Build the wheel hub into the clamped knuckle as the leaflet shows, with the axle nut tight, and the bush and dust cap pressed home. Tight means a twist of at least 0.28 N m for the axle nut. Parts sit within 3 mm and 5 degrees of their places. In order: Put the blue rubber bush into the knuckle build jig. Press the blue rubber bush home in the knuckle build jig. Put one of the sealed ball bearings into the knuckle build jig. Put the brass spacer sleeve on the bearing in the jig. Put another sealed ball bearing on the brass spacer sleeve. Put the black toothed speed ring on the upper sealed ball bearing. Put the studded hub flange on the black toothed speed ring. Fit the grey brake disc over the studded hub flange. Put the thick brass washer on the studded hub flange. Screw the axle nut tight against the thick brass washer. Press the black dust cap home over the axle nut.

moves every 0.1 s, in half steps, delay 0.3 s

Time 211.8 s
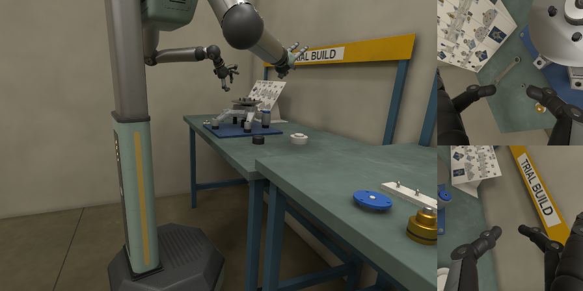C516 R582497543548517586549414490025t500478645i523600631m500521647r477602629e515479413 L516520632538579548473559424045t500535633i523398630m500472630r477397629e406489609

R523486469516528518500 L429502575483462508500t500498499i500501501m500499500r500499499
R523486467514526518500 L423524560479460507500m500500501
R525486463514526518500 L419540543473458508500m500494502r500498498
R525484465514528518500 L423554519469462508500i500496496r500498498
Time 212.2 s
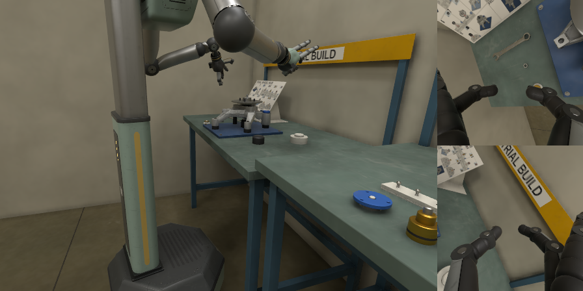C516 R588494536562516577557423470025t500478645i523600631m500521647r477602629e509481412 L503517647519586547493549413036t500531630i523400632m500477629r477400631e412498592

R525486463515528520500 L430568498465468503500
R525484465516528518500 L436576483465474501500r500497497
R525484465514528518500 L441580472467478501500i500498498
R525486467514526518500 L448582468469478502500
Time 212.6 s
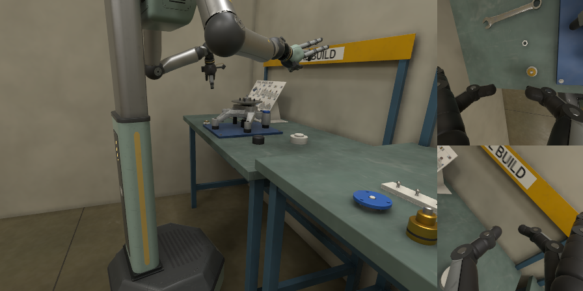C516 R595492528573518566559436451025t500478645i523600631m500521647r477602629e504484414 L487529652504596529516528405041t500531629i523400631m500472631r477400631e419502579

R525484467516526518500 L454588471469478502500
R527484467516528518500e497514522 L468590481476482501500
R527484467514528518500e502514527 L481590489
R527484465513528520500e502518531 L491576495498498502500
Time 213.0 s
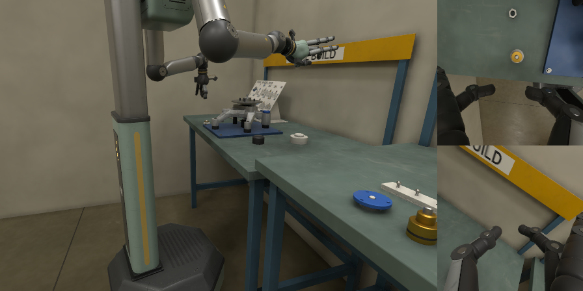C516 R601488521582522552555450433025t500478645i523600631m500521647r477602629e501487418 L475547645501600505532505406042t500531629i523400632m500471631r477400631e426503568

R525484465513526520500e503520533 L494554497
R525482465514526518500e507518535 L498530500
R527482465514528518500e513516538 L498512498
R527484467514528518500e518514541
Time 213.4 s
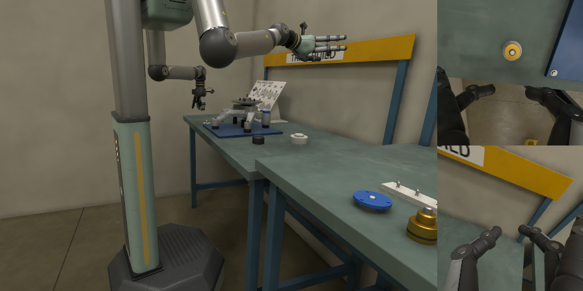C516 R607486513588530537546466418025t500478645i523600631m500521647r477602629e501491423 L473564644500600500536500407042t500531629i523401632m500471631r477400631e427503567

R527484465516528518500e522514542
R527484465516526518500e527510540
R527484465513526520500
R527484467513526520500
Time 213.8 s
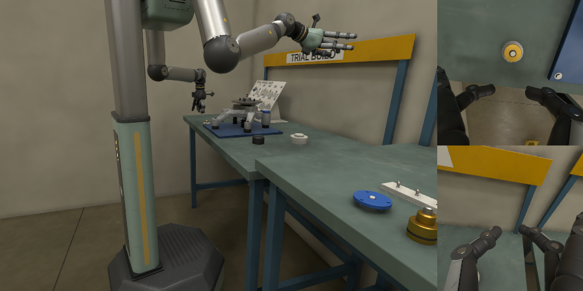C516 R613482505590538523532481407025t500478645i523600631m500521647r477602629e505494431 L473565644500600500536500407042t500531629i523401632m500471631r477400631e426503567

R525484469514526518500
R520486475510522514500
R515488478509516511500
R508492485505510507500
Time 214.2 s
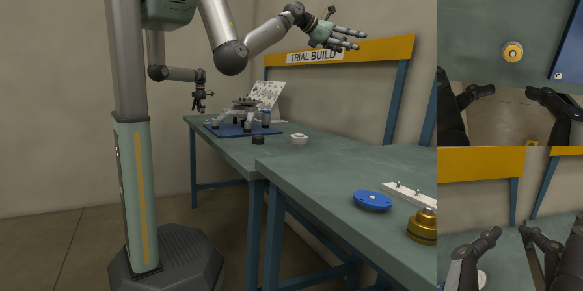C516 R619480498587549511515495401025t500478645i523600631m500521647r477602629e513494438 L473565644500600500536500407042t500531629i523401632m500471631r477400631e426503566

R501496494
hold
hold
R498498500
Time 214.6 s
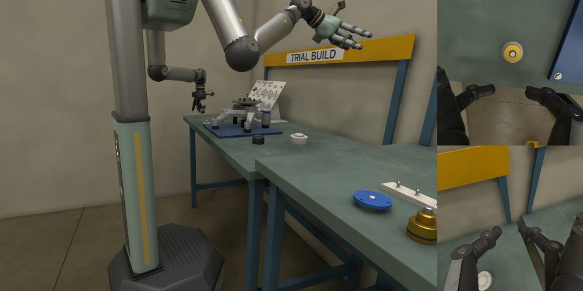C516 R622478495585553506507500400025t500478645i523600631m500521647r477602629e519491437 L473565644500600500536500407042t500531629i523401632m500471631r477400631e426503566

hold
hold
R498498502 L499500504
hold
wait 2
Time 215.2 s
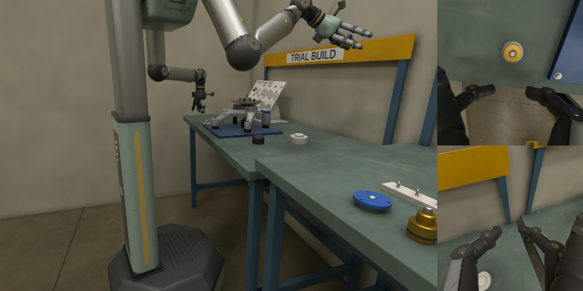C516 R622478495585553506507500400025t500478645i523600631m500521647r477602629e519491438 L473565644500600500536500407042t500531629i523401632m500471631r477400631e427503567

B498502497
B493508488
B485517475
R490494501500500500500 B478527462
B471535452
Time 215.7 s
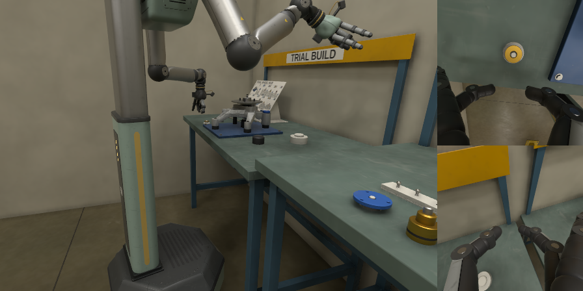C516 R622479494585553505506500400025t500478645i523600631m500521647r477602629e517491437 L473565644499600500535500406042t500531629i523401632m500471631r477400631e426503568

B466542442
B463546435
B461550430
B459552428
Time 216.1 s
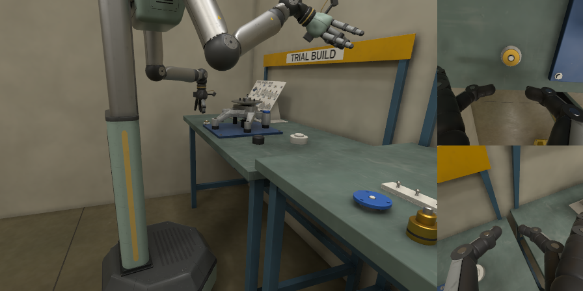C516 R603479478584553495494500400025t500478645i523600631m500521647r477602629e489490433 L475565645500600500524500403042t500531629i523401632m500471631r477400631e417503576

B460551429
B462548433
B465545438
B469539446
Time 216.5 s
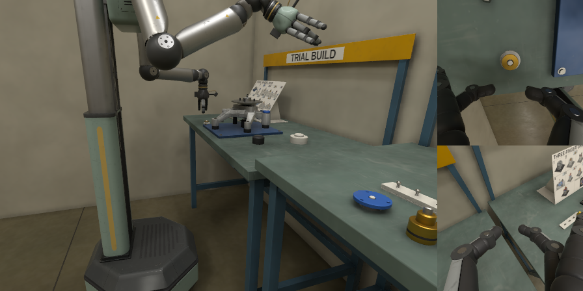C516 R568478456582553477473500404025t500478645i523600631m500521647r477602629e447491438 L478565647500600500503500400042t500531629i523401632m500471631r477400631e407503591

B475531455
B482522468
B489513480
hold
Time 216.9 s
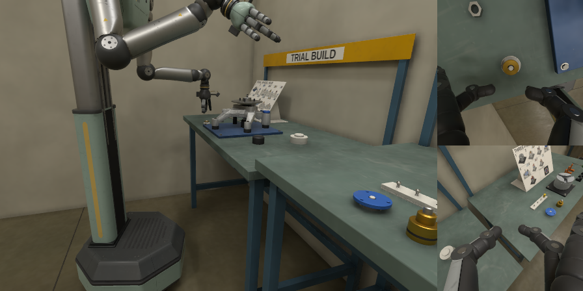C516 R536478445576553463457500410025t500478645i523600631m500521647r477602629e416491447 L480565648500600500485500401042t500531629i523401632m500471631r477400631e402503604

hold
hold
hold
hold
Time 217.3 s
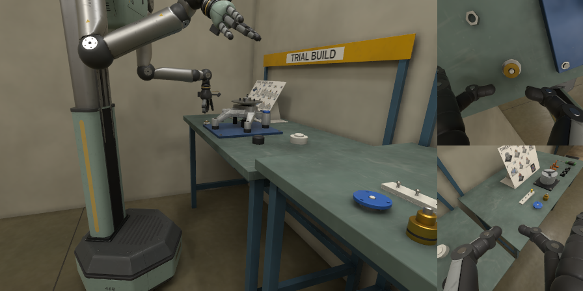C516 R527478442575553460452500412025t500478645i523600631m500521647r477602629e410491449 L481565648500600500480500402042t500531629i523401632m500471631r477400631e401503607

hold
hold
hold
hold
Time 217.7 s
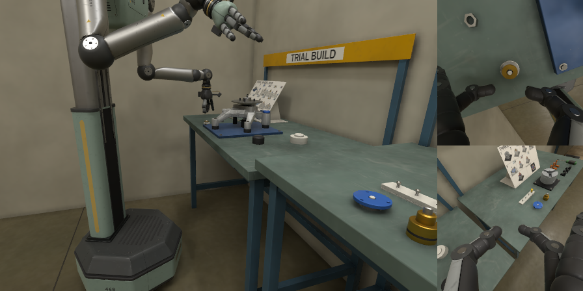C516 R527478441574553460452500412025t500478645i523600631m500521647r477602629e410491448 L482565647500600500480500402042t500531629i523401632m500471631r477400631e401503607

hold
L500512502
L499524504
L499526504
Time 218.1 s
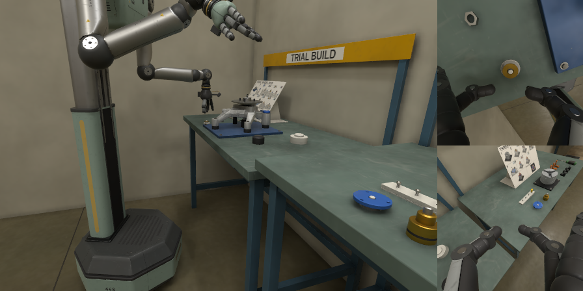C516 R527478441574553460452500412025t500478645i523600631m500521647r477602629e410491448 L482565648500600500480500402042t500531629i523401632m500471631r477400631e401503607

L502524502
hold
L500504500
hold
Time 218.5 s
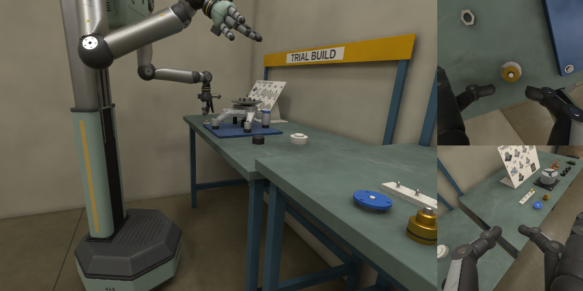C516 R527478441574553460452500412025t500478645i523600631m500521647r477602629e410491448 L482570648500600500480500402042t500531629i523401632m500471631r477400631e402503608

hold
L498512500
L498524498
L500528498
L500524500
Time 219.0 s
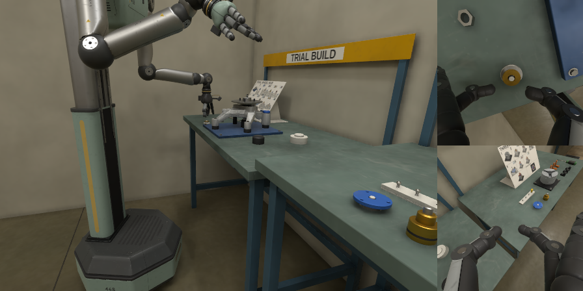C516 R527478441574553460452500412025t500478645i523600631m500521647r477602629e410491448 L482572648500600500480500402042t500531629i523401632m500471631r477400631e402503608

L498520502
L498516500t500497500m500502500r500498498
L498510500t500494500m500505500
L498504500t500491500m500509500
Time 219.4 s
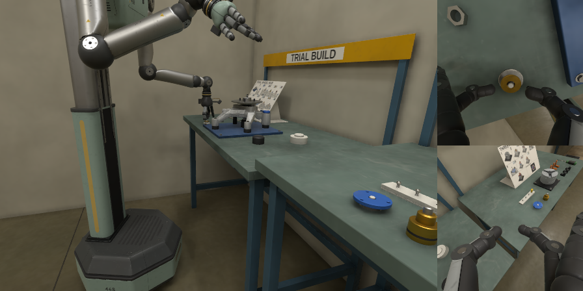C516 R527478441574553460452500412025t500478645i523600631m500521647r477602629e410491448 L482578648500600500480500402042t500531629i523401632m500471631r477400631e403503608

Lt500496500m500505500
Lt500497500m500505500
Lt500503500m500501500
Lt500501499i500498498m500504498r500498499
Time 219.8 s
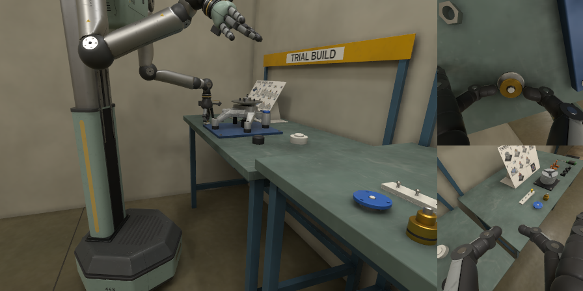C516 R527478441574553460452500412025t500478645i523600631m500521647r477602629e410491448 L482580648500600500480500402030t500525629i523401632m500477631r477400632e403503608

Lt500500499i500501501m500505498r500502501
Lt500497499i500503503m500506498r500504503
Li500504503r500506505
Lt500496499i500504503m500505499r500506505
Li500503502r500507505
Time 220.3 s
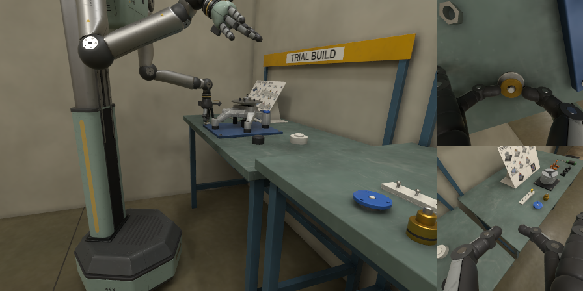C516 R527478441574553460452500412025t500478645i523600631m500521647r477602629e410491448 L482580648500600500480500402028t500526629i523402633m500480630r477402633e403503608

L498492500i500504503r500502502
L498482500i500504503r500501501
L498472502t500495498i500505503m500507497r500503502
L498464502r500503502
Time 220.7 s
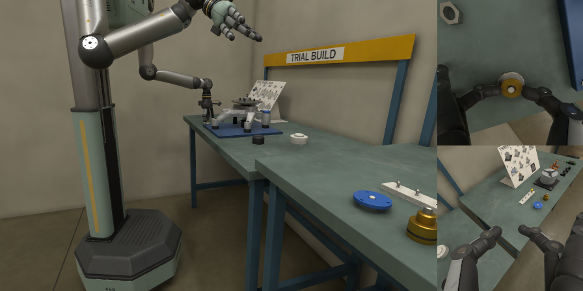C516 R527478441574553460452500412025t500478645i523600631m500521647r477602629e410491448 L482579648500600500480500402027t500525629i523407637m500480630r477409638e403503608

L498446502500496500500i500503502
L502428500500492500500i500505503r500502501
L511414493498488500500
L520408485498486500500i500503502r500503502
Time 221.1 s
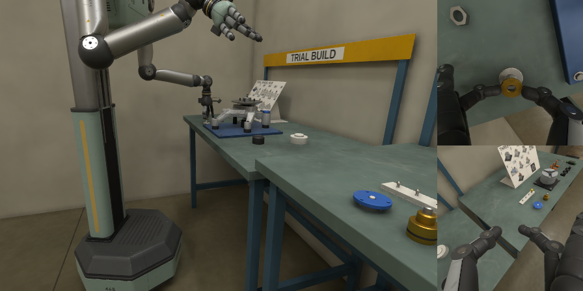C516 R527478441574553460452500412025t500478645i523600631m500521647r477602629e410491448 L482573648500600500481500402027t500525629i523412640m500480630r477411640e402503607

L541414469500486500500i500502501r500504502
L558430458500488502500
L572444448500488502500
L579452442500490500500i500501500r500503501
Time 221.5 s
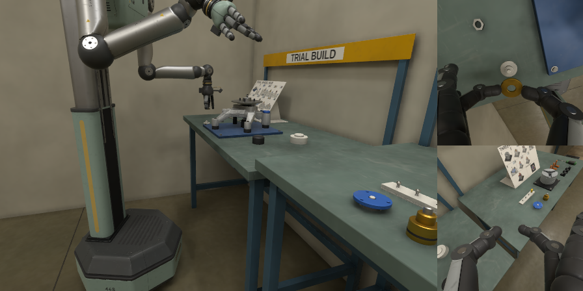C516 R527478441574553460452500412025t500478645i523600631m500521647r477602629e410491448 L486554645501600500490500401027t500525629i523416643m500480630r477413641e404503609

L579458442498490500500
L579458440498490500500i500502501r500504502
L577458442500492500500i500503501r500504502
L577458440500496500500
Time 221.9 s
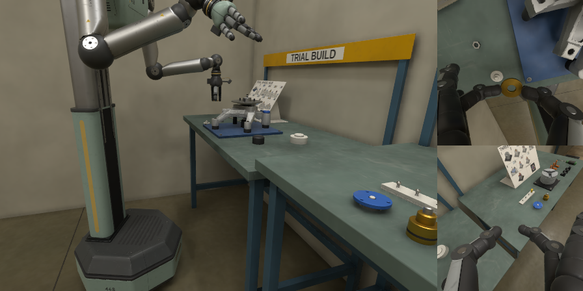C516 R527478441574553460452500412025t500478645i523600631m500521647r477602629e410491448 L502543633500600500498500400027t500525629i523418643m500480630r477418643e417501613

L577460442498496498500
L577460442i500502501
L566466451500498500500
L554470459500498500500
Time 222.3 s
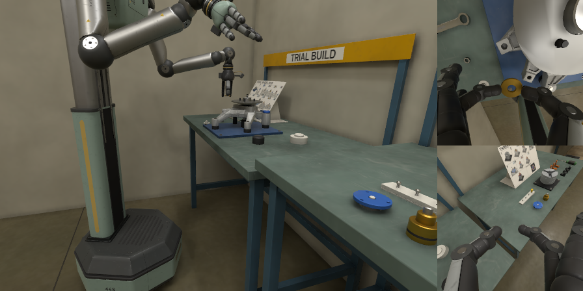C516 R527478441574553460452500412025t500478645i523600631m500521647r477602629e410491448 L519534620499600500503500400027t500525629i523421645m500480630r477422645e434497613

L538478471
L525484479
L510490489
hold
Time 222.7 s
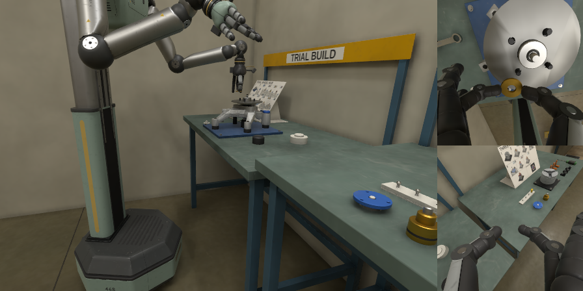C516 R527478441574553460452500412025t500478645i523600631m500521647r477602629e409491448 L532528610499600500505500400027t500525629i523422645m500480630r477422645e446491610

L498498502
hold
L500500500
L506502497
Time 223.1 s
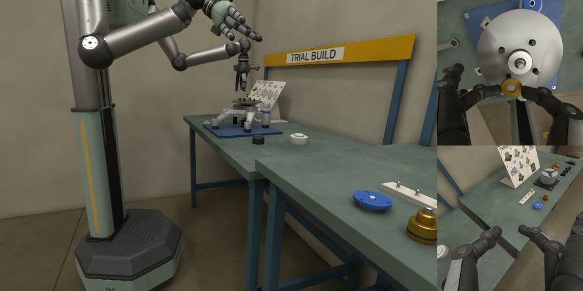C516 R527478441574553460452500412025t500478645i523600631m500521647r477602629e409491448 L535526608500600500505500400027t500525629i523423645m500480630r477422645e447490610

L515504492
L524508487
L528514486
L519518491
